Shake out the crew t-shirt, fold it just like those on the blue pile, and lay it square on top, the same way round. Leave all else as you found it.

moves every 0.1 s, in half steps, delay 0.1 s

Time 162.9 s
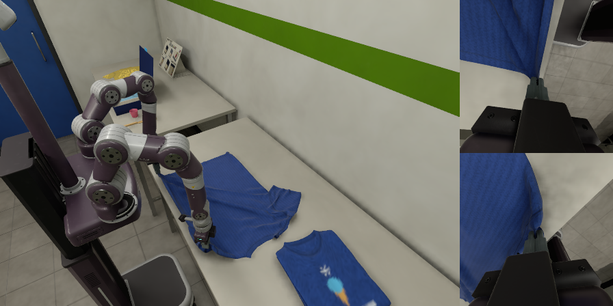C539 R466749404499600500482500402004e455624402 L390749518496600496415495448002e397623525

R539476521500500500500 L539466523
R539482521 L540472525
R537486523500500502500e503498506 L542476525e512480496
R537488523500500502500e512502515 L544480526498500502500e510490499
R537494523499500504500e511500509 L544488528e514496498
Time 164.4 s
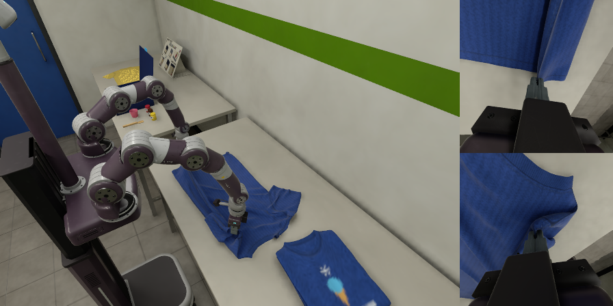C539 R495752421489599496482494402004e465635413 L423751538490599492415487448002e407629524

R506518503500500502500 L507526505500500500500
R500508500 L500512500
R498500500500500500500
L498498498
hold
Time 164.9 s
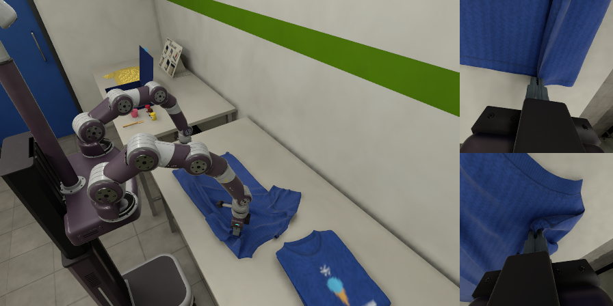C539 R496756422487599496482494402004e467640414 L425756538490599491415487448002e409636525

L500500498
R500502500 L501506496
R500506500 L503510494
L501508494
hold
R496498499
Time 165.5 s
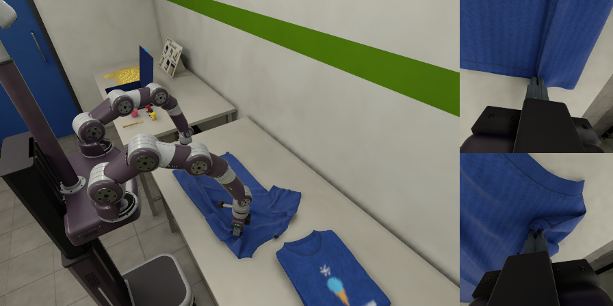C539 R497757422487599496482494402004e467642414 L426758538490599491415487448002e410637524

hold
R498498498500500500525 L500498500500500500526
L500498500
hold
hold
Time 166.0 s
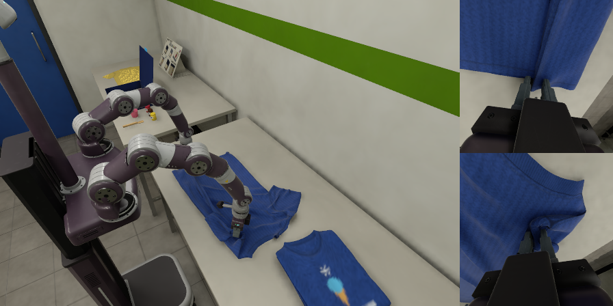C539 R496756422487599496482494402030e467641414 L426758538490599491415487448028e410638524

hold
hold
R500480500500500498500 L511492507
R502462502501498494500 L522486511
R499450504503488490500 L520478513
R491448505504478487500 L514472514502500498500
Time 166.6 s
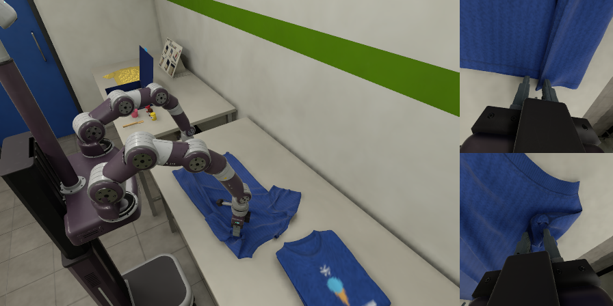C539 R497752422490599497483495402029e466638414 L429756539490599491415486448028e410637524

R479446507504472487500 L510464513503500496500
R469448508506468487500 L505458509505500495500
R461454509506466487500 L507452509505500495500
R457464508504466485500 L510444511503500494500
R455478508504466485500 L510438513505500493500
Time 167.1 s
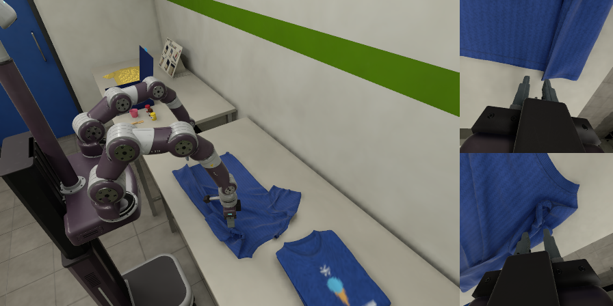C539 R490739425503600501510500401029e458621414 L432746542493600495415492448028e409629523

R453492508504466485500 L510434517507500491500
R452500506504468483500 L515428518509500491500
R452504506504470483500 L519424520509500491500
R452506506502470484500e483496510 L521424519507500491500e491472491
R452510506502472486500e489500512 L521426519507500491500
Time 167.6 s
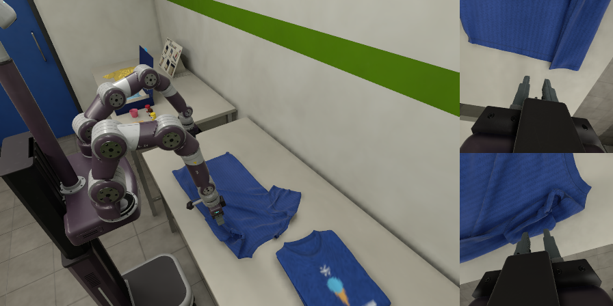C539 R478738427517598507539500408029e449615414 L436728547502600502415503448028e405615521

R462508503503480490500 L518440516507500491500
R474506501503486492500 L513456510
R486504500 L505478505502500498500
L502490502
R498498498
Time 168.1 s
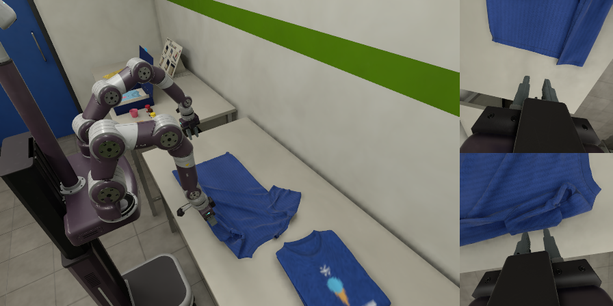C539 R471740428524597511552497414029e447616416 L439716551507600506415509448028e401606518

hold
hold
hold
R500512498500498500504
R501528496
R505544493
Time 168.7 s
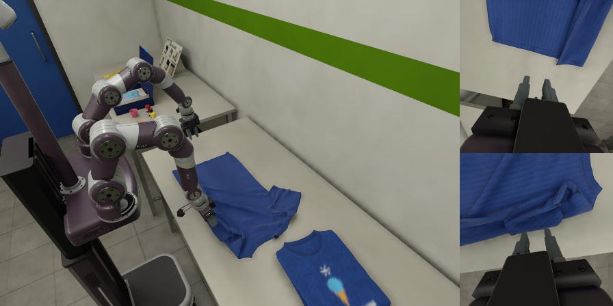C539 R471742427523597511552497415033e447617416 L439716551507600506415509448028e401606518

R509556491
R507560491498502498500
R505558491
R503546494
R503532496
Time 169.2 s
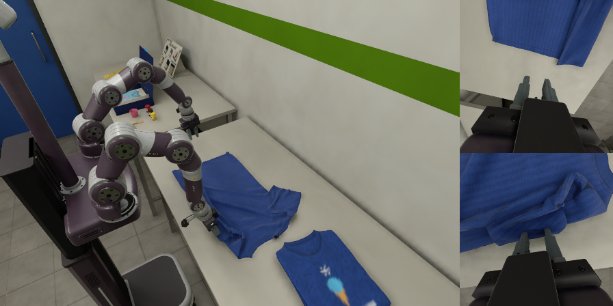C539 R473757425524597510551496414033e453630417 L440716551507600506415509448028e401606518

R501514496
hold
hold
R500500500
R500500500500500500497
hold
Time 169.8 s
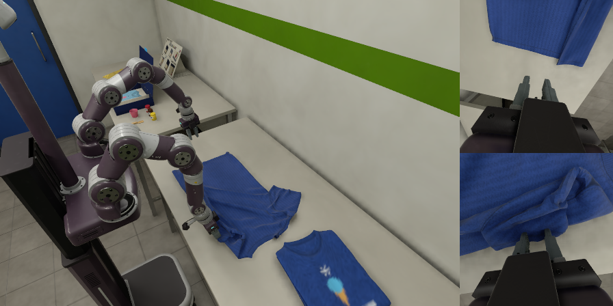C539 R474760425524597510551496414033e454635417 L439716551507600506415509448028e401606518

R500500498500500500497
hold
R498500498500500500497
hold
R498500500500500500497
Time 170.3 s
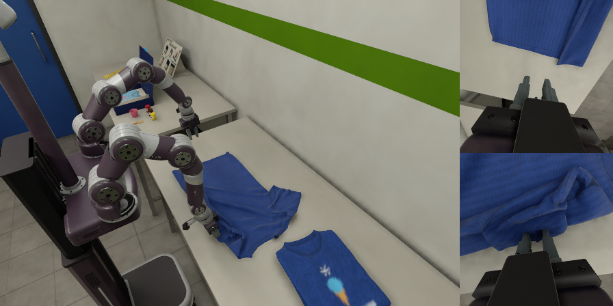C539 R474760425524597510551496414025e454635417 L439716551507600506415509448028e401606518

hold
R500500498500500500497
hold
R500498498500500498497
hold
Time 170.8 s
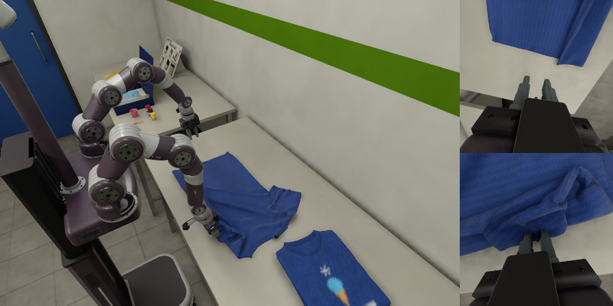C539 R474760425523597510551497414020e454635417 L439716551507600506415509448028e401606518

R500500500500500500497
hold
R498500498500500500497
hold
R498498498500500500497
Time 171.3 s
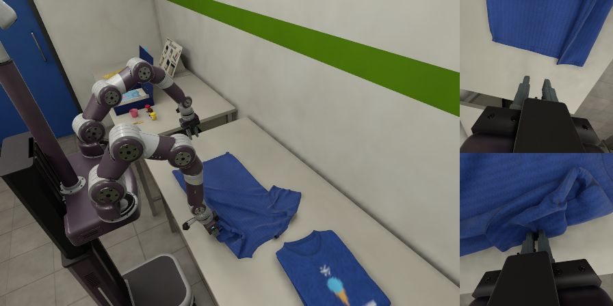C539 R474760425524597510551496414011e454635417 L439716551507600506415509448028e401606518

hold
R500500500500500500497
hold
hold
hold
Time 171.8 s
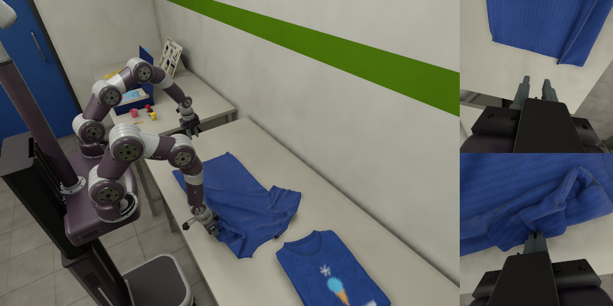C539 R474760425524597510551496414004e454635417 L439716551507600506415509448028e401606518

hold
R500498498500500500507
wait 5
R498498500501498506490
R498496502500498512500
R500492502501498520500
R504486501499500522500
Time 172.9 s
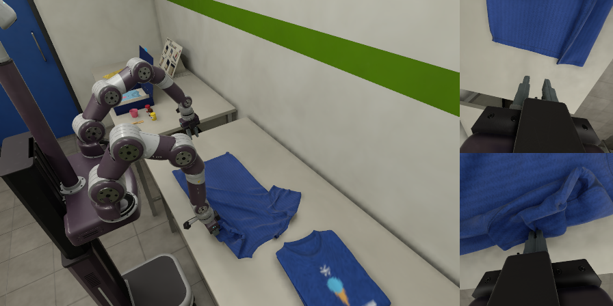C539 R474759426518598510552499415003e455634416 L439716551507600506415509448028e401606518

R510476499493500511500
R512466500490502497500
R511458507488502489500
R506454511488502487500
R508454513488502485500e421494496
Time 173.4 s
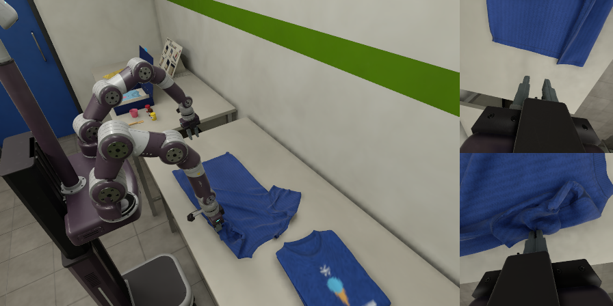C539 R477751427515599503551495414003e448630415 L440716551507600506415509448028e401606518

R514456514488504487500e463484511 Le502504502
R525460521489502493500e497476523 Le502504500
R532466528490502501500e531472534 Le500504500
R535472532493500509500
R537476531495500511500
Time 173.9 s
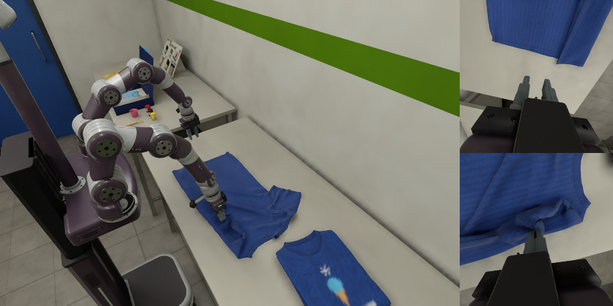C539 R483741433521598493549484414003e440625418 L440716551507600506415509448028e401607518

R538482531498500512500
R538488531498500512500
R538500531500500514500
R538510531504500518500
R537518531507500519500
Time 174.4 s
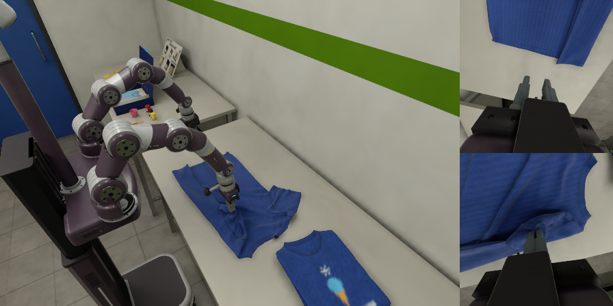C539 R493739441508599491551488415003e451625425 L439716551507600506415509448028e401606518

R535522532507500519500
R530528530504500516500
R526534527499498510500
R523540523492498503500
R523544521486498498500e514570530 Le502504502
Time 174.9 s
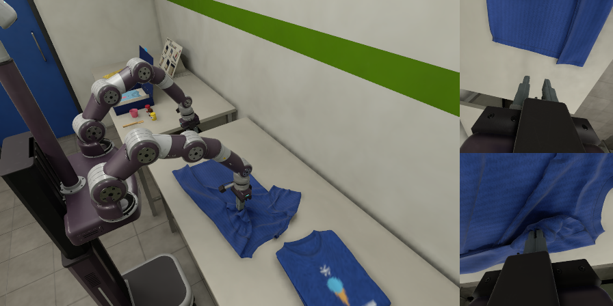C539 R502746449493599493553497415003e461640428 L440716551507600506415509448028e401606518

R516542516485498496500e510562531 Le502506502
R509532509489500495500e505546522 Le502504500
R503518504493500495500e500524512
R500506500
hold
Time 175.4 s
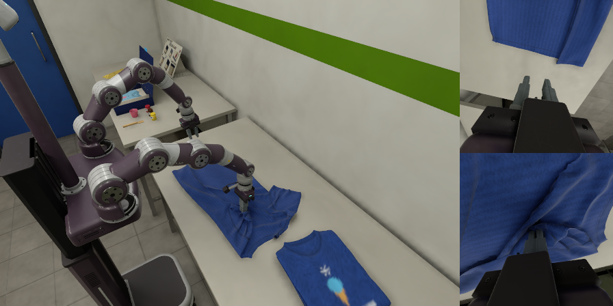C539 R505755453495598483553488416003e463653434 L440717551507600506415509448028e400606517

hold
hold
Le504500503
R498498498500500500531
hold
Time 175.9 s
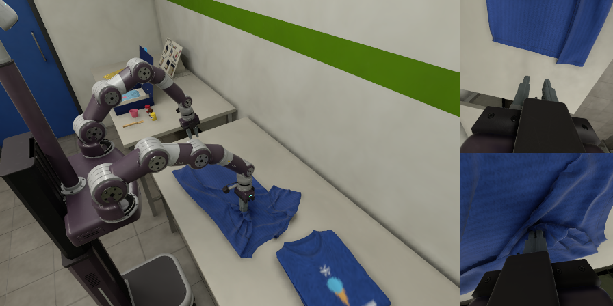C539 R505755453495598483553488416003e463653434 L439716551507600506415509448028e401606517

hold
R500498498
hold
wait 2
R500476502 L499510496498500500511
R503454504 L501524492498500502500
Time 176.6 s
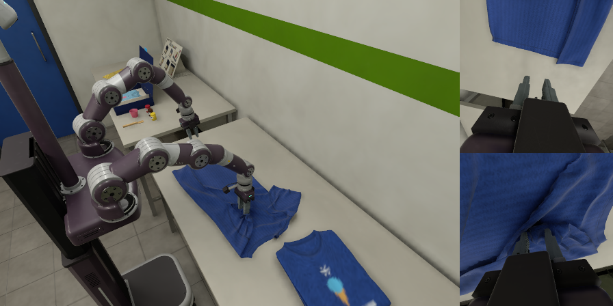C539 R505755453495598483553488416034e463653434 L440717551507600506415509448028e401606518

R507442505502496500500 L503530490
R509442505506490499500 L503530490
R508452501510482497500 L503522492498500500500
R508464499513474494500 L501512494
R508472499515472494500 L499508496
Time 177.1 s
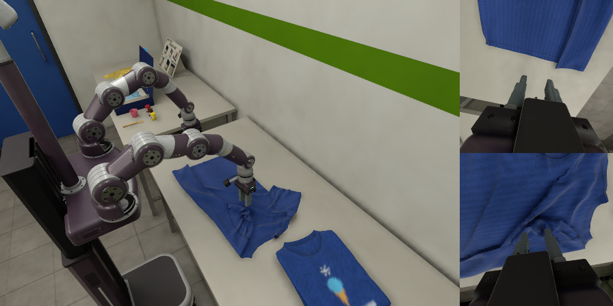C539 R507742454499599488561491421034e463641433 L441724549505600504415507448039e404611519

R508474499515472494500 L499508496
R510472499515472494500 L501508496
R510470499515472494500 L501506496500500502500
R510470499515472494500 L499506496
R508470497517472494500 L499508494
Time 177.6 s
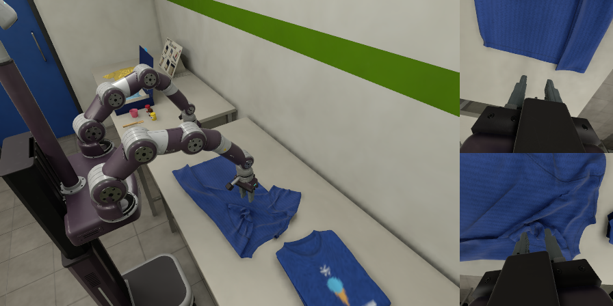C539 R510735454506600503579497439034e462631428 L441726548505600504415506448039e405614519

R510468497517472494500 L499508494
R510468497515472494500 L499506496
R509474495512478496500 L500504498
R506482497508484499500 L500504498
R502490498504492499500
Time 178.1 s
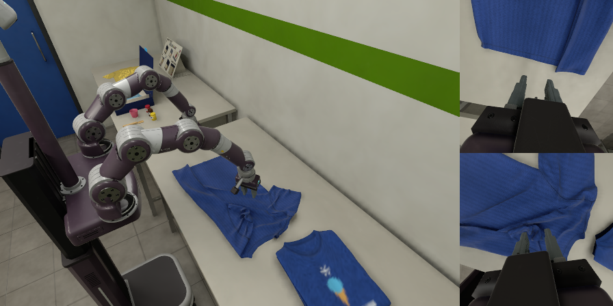C539 R513728453508598517591500458034e461624422 L441728547504600504415506448039e406615519

Re508492501 Le502506500
hold
hold
L498498498498500500500
hold
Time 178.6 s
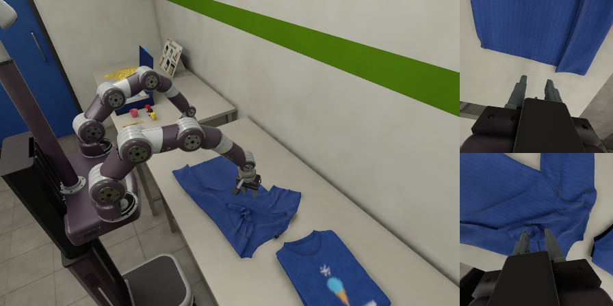C539 R513727453508598519592500460034e462623422 L441729547504600504415506448039e406616519

L498498498500500500500
hold
hold
hold
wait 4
B503500500
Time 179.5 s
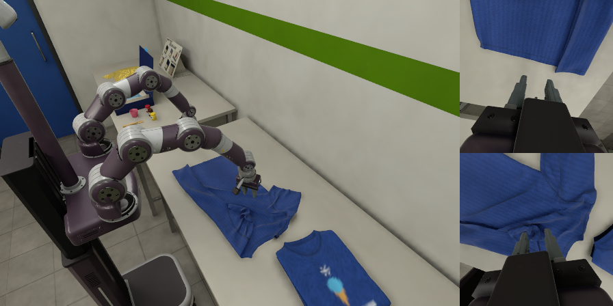C539 R513727453508598519592500460034e462623422 L441729547504600503415505448039e406616519

B511500500
B523500500
R502502502 L504502503 B535501499
B545501499
B552501499
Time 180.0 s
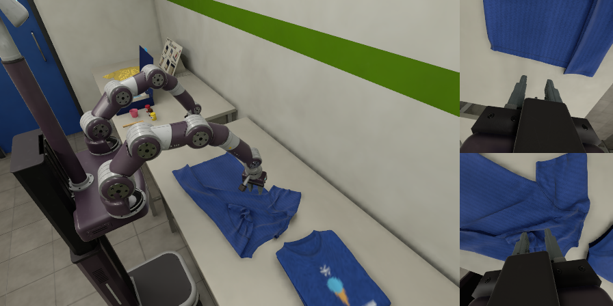C539 R522727459509598519592500460034e469623427 L450728553505600503415506448039e413616523

B555501500
B555501500
B551501500
B545501499
B535500499
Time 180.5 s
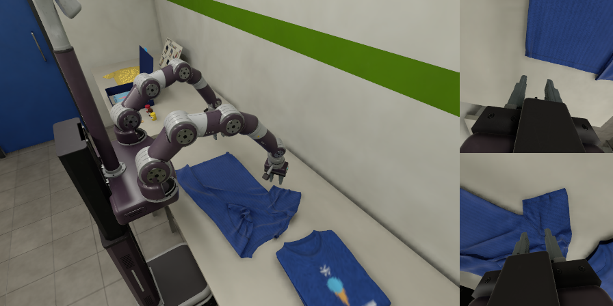C539 R546727474508598518592500460034e493623441 L475729568504600503415505448039e437616538

B524500500
B512500500
hold
hold
hold
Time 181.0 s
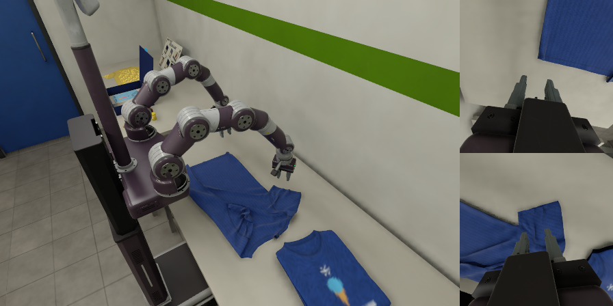C539 R553727478508598519591500460034e502622447 L482729572504600503415505448039e446615544

hold
hold
hold
hold
hold
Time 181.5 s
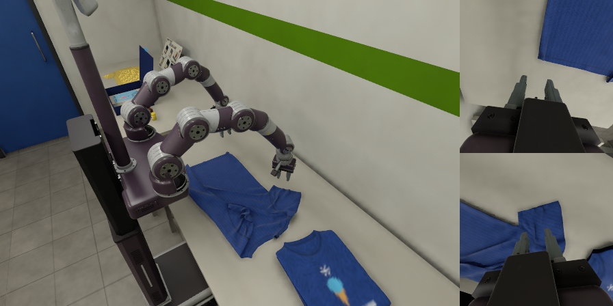C539 R553727478508598518591500460034e502623447 L482729572504600503415505448039e446616544

R502510502 L499510492500500500503
R511528509498498500500 L502524486498500502500
R520542515496496501500 L503538479498500502495
R522550517496494501500 L503546477498500502500
R520556515498494500500 L502552473497500504500
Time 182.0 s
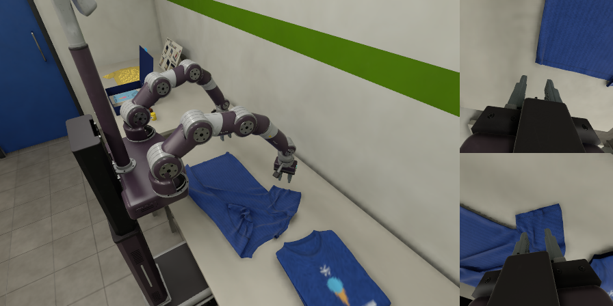C539 R556734480507598517592500461034e504629448 L483735569503600502415504448037e448619544

R514558512498496500500 L503554477
R509560509498496500500 L502556484498500502500
R505564509 L500560488
R503566508 L501562492
R501564506500500498500 L499562494
